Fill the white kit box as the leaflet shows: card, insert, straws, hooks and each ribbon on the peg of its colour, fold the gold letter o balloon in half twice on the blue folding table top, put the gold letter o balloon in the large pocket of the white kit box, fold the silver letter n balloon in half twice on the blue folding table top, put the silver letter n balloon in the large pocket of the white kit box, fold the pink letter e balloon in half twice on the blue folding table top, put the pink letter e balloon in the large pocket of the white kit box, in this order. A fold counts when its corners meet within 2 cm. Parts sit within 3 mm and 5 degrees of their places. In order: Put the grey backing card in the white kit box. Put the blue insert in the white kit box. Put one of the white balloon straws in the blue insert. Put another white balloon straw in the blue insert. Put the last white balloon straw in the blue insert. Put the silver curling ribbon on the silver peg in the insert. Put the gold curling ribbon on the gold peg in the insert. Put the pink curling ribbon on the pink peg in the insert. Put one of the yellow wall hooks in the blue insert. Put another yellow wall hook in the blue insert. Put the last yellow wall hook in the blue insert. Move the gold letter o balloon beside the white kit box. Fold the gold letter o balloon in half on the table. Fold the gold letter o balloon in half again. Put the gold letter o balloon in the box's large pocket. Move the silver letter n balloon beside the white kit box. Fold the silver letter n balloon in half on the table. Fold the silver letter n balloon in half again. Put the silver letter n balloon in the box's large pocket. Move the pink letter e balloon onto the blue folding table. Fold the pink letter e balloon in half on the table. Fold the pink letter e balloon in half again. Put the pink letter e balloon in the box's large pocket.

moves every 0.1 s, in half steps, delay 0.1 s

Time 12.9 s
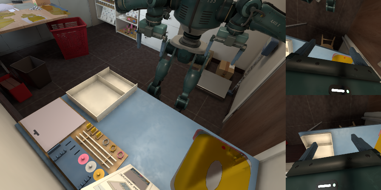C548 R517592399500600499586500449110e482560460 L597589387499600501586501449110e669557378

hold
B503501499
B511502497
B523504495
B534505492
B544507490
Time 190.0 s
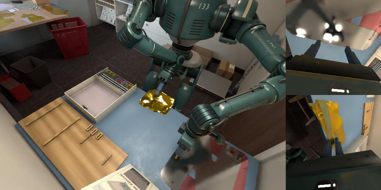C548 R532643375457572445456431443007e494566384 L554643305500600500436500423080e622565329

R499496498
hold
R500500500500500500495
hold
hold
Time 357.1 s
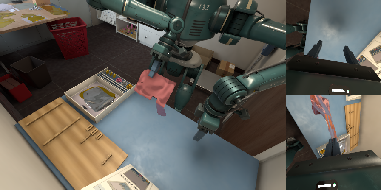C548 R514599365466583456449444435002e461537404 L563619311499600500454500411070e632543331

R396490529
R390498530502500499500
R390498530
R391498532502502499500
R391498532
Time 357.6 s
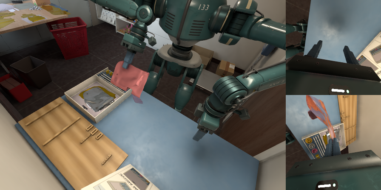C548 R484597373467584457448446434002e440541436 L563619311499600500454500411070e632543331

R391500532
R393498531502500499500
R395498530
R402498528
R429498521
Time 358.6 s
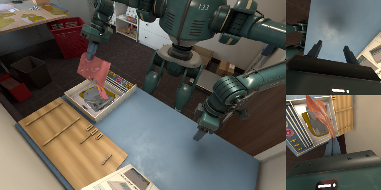C548 R449597384467585458448447433002e437550475 L563619311500600500454500411070e632543331

hold
hold
hold
hold
hold
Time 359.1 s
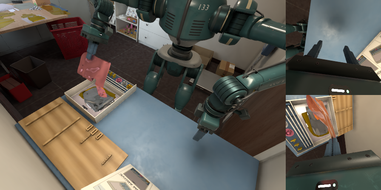C548 R449597384467585458448447433002e437550475 L563619311500600500454500411070e632543331

hold
hold
hold
hold
hold
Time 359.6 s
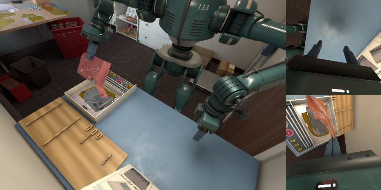C548 R449597383467585458448447433002e437550475 L563619311500600500454500411070e632543331

hold
hold
hold
hold
hold
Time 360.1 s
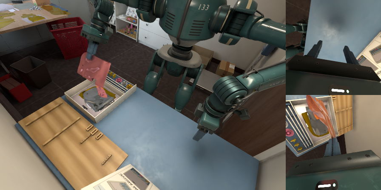C548 R449597383467585458448447433002e437550475 L563619311500600500454500411070e632543331

R494516494502500499490
R489534486
R483552480500500500500
R481562476
R480566475e496504474
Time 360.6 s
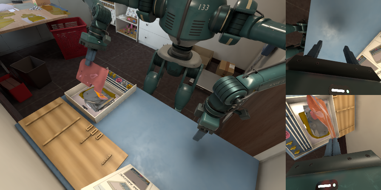C548 R446608379467585459448447433002e436552471 L563619311500600500454500411070e632543331

R480564475
R480562475
R483564480
R493560492
R504554507
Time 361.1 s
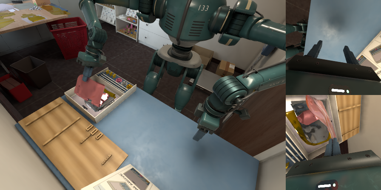C548 R441625374467585459448447433002e435555463 L563619311500600500454500411070e632543332

R513548518
R518542522
R515536521
R513528518500500500514
R509520511500500500510
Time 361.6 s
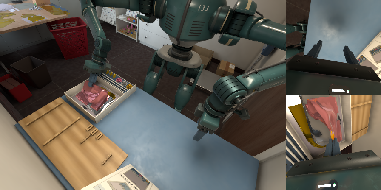C548 R445636379467585458448447433004e435559464 L563619311500600500454500411070e632543332

R502512503500500500520
R498506497
R497504495500500500514
R497504495
R499502498
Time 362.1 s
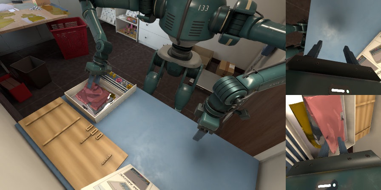C548 R445638378467585458448447433030e435560463 L563619311500600500454500411070e632543332

R503492505
R509480511
R511466514
R509456515500500500530e502482522
R506440515
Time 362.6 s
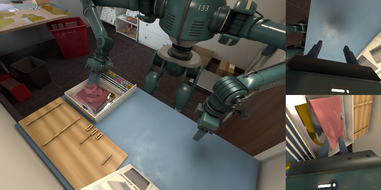C548 R447631381467585458448447433031e435558467 L563619311500600500454500411070e632543332

R502426515
R499420514
R498420513
R499440510
R500464504
